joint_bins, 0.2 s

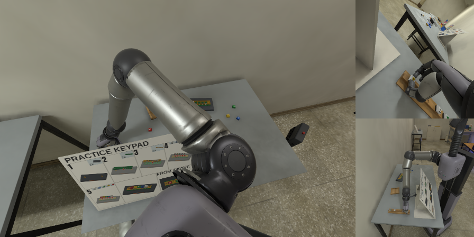R joints 109 7 19 96 -56 12 -1, 492 -4 19, 0 0 -100, 60 80 0, 4, tips 15 27 90, 15 50 92, 5 37 56, -8 35 50. Torso joints 838. Base. Head -50 60. Camera 95 -52 675, 33 -39 -86, -76 -65 0

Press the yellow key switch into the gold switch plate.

144 136 131 141 125 121 129 0 128 128 128 128 128 128 128 128 128 128 128 128 128 128 128 128 128 128
